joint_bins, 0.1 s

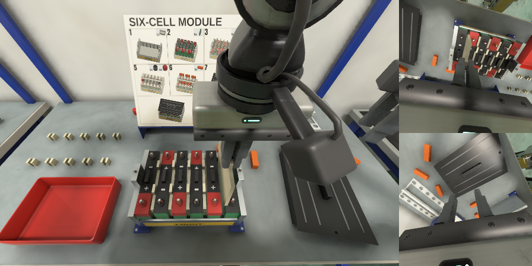R joints 128 79 -107 125 -73 102 -17, 320 -320 216, 0 0 -100, -90 44 0, 36. L joints 132 5 -99 113 -52 71 99, 250 -49 221, 0 0 -100, -1 100 0, 5. Torso joints 412. Base. Head 0 49. Camera 118 0 432, 66 0 -75, 0 -100 0

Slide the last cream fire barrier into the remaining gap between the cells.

128 128 128 128 128 128 128 83 129 127 126 128 129 126 127 0 128 128 128 128 128 128
